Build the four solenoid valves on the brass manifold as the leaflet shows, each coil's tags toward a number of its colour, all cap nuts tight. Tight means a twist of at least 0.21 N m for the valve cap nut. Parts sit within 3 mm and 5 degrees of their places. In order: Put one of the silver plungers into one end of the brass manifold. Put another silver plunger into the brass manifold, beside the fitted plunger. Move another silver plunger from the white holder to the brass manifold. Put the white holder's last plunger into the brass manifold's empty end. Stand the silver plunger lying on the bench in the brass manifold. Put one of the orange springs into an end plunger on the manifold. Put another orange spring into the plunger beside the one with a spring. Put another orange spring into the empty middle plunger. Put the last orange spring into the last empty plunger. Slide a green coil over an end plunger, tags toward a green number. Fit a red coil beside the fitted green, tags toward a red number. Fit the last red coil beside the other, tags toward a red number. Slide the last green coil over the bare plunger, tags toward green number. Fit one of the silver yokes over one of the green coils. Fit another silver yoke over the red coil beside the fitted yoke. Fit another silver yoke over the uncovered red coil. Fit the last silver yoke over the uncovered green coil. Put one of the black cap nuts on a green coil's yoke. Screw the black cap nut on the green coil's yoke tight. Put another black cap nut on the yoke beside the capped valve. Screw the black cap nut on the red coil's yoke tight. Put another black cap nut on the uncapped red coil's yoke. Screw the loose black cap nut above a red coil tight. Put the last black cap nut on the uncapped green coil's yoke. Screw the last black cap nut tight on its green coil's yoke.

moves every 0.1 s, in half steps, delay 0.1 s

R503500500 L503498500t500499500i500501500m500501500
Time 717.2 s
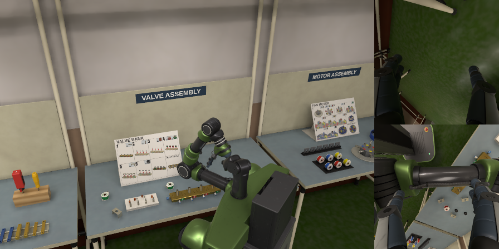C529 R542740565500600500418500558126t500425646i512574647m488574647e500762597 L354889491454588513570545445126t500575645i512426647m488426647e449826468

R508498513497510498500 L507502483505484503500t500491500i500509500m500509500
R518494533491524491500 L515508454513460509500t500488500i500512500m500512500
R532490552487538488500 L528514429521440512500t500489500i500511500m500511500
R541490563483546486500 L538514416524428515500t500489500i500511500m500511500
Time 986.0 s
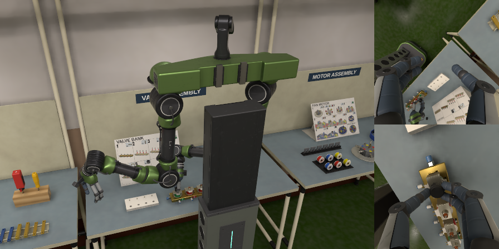C529 R483807606494600501489498599017t500481644i512517646m488514646e558724586 L388746522500600500421500561060t500539645i512462646m488462647e475728539

R501498498
hold
hold
R501498498500520500500
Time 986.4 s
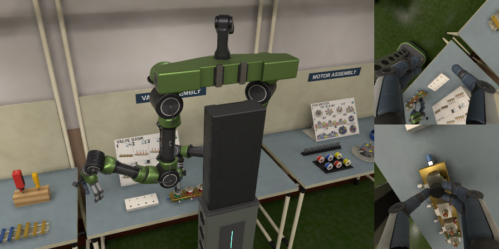C529 R483807606496600501489499599017t500481644i512517646m488514646e557724586 L388746522500600500421500561060t500539645i512462646m488462647e475728539

R500498497500546500500
R500498497500582500500
R500498497502610501500
R500498497500628503500
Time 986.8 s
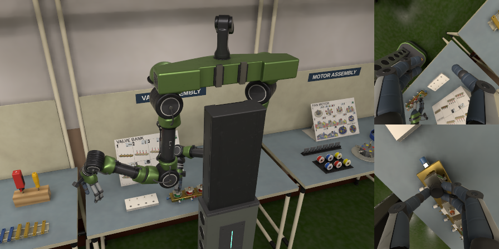C529 R483807605498600503522498598017t500481645i512517646m488514646e560725584 L388746522500600500421500561060t500539645i512462646m488462647e475728539

R500498497500634503500
R500498500500634503500
R500500500500632503500
R500500500500624503500
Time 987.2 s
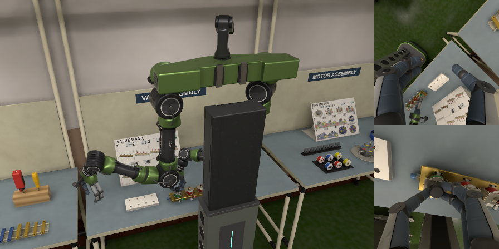C529 R483807605501600504586497551017t500481645i512517646m488513646e572728578 L388746522500600500421500561060t500539645i512462646m488462647e475728538

R502500501500612503500
R502498501500590503500
R502494501503556502500
R503492500
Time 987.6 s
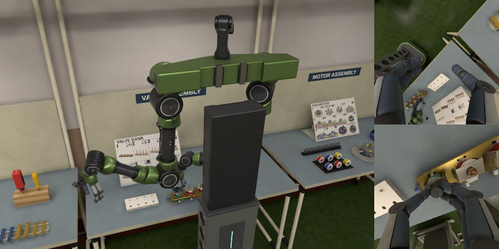C529 R482807605502600503599498489017t500481645i512517646m488513646e577728575 L388746522500600500421500561060t500539645i512462646m488462647e475728539

hold
hold
R504492501500500500500
hold
hold
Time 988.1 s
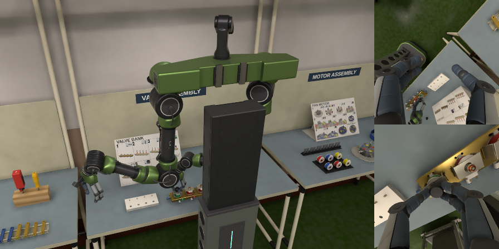C529 R482807605502600503599499483017t500480645i512517646m488513646e578728575 L388746522500600500421500561060t500539645i512462646m488462647e475728539

R503498500500500500500
hold
hold
hold
R503498500
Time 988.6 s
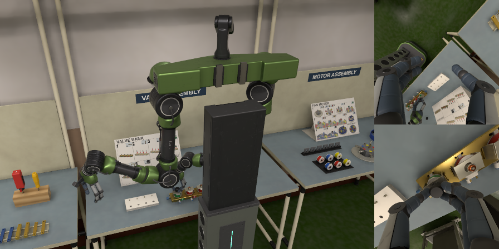C529 R482807605502600503599499483017t500480645i512517646m488513646e578728575 L388746522500600500421500561060t500539645i512462646m488462647e475728539

hold
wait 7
R503496500500476497500t500512496i500486494m500493497
R504494501499452494500t500503499i500497499m500498499
R504492501499422494500t500499500i500501500m500501500
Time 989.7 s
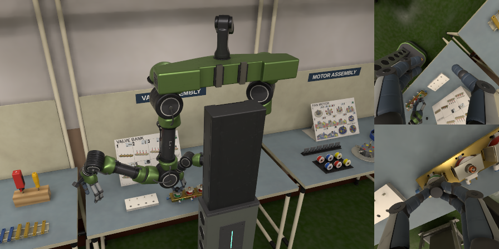C529 R482807605503600503600497495018t500479645i512517646m488513646e577728575 L388746522500600500421500561060t500539645i512462646m488462647e475728539

R503492502499400494500t500498500i500502500m500503500
R502494501499382494500t500498500i500504500m500504500
R500496500499372494500t500496500i500506500m500507500
R500498497499366494500t500495499i500506500m500510500
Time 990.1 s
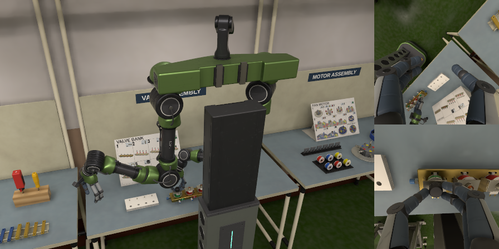C529 R483806606505600506581493558026t500476645i512521646m488517646e571727578 L388746522500600500421500561060t500539645i512462646m488462647e475728539

R500498497499366494500t500496500
R502498497501366496500t500499500
R504498498501366496500
R504498498500364497500t500501500
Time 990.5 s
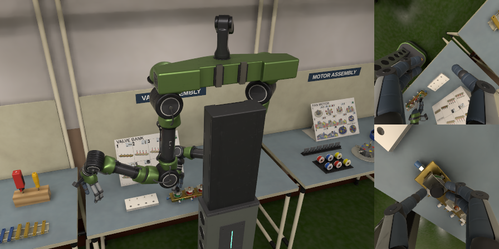C529 R482806605501600509523491597035t500472645i512525646m488525646e563726582 L388746522500600500421500561060t500539645i512462646m488462647e475728539

R506498499500364497500i500501501
R506498499500364497500
R506498499500366497500
R504498498500366497500
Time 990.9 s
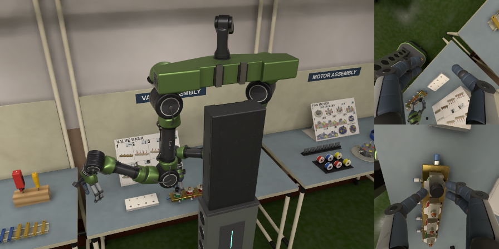C529 R483806606494600508444490582035t500473645i512526647m488526646e554723585 L388746522500600500421500561060t500539645i512462646m488462647e475728539

R503498500500366497500
R503498500501366498500
R504496501501366498500
R504498501501364498500
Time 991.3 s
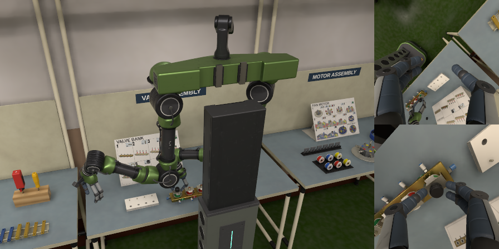C529 R483806606491600500401491504035t500473645i512526647m488526646e549722583 L388746522500600500421500561060t500539645i512462646m488462647e475728539

R504498501501364498500
R502498501503366500500
R503498500503366500500
R501498498503366500500
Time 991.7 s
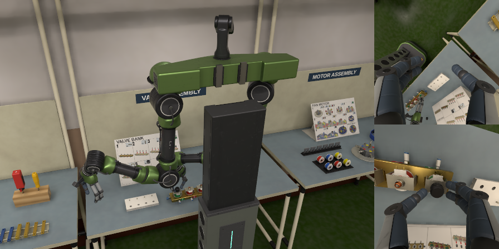C529 R483806606493600494423491437035t500473645i512526647m488526646e553723580 L388746522500600500421500561060t500539645i512462646m488462647e475728539

R501498498500364500500
R501500498500364500500
R500500500502366501500
R500500500502366501500
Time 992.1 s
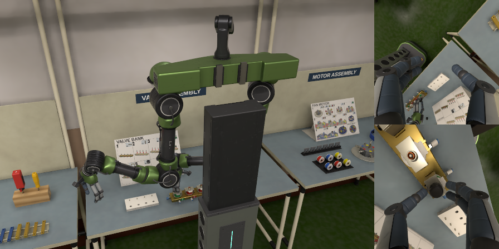C529 R482806606500600491495491401035t500473645i512526647m488526646e562726577 L388746522500600500421500561060t500539645i512462646m488462647e475728539

R501500498500366503500
R501502498500372503500
R501504498500378503500
R501504498500400503500
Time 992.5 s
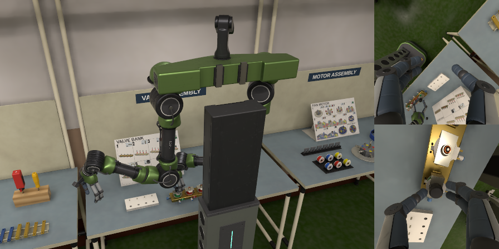C529 R483806606507600494569490428035t500473645i512526647m488526646e571728576 L388746522500600500421500561060t500539645i512462646m488462647e475728539

R498500499499438504500
hold
R503500500499492502500
R503500500
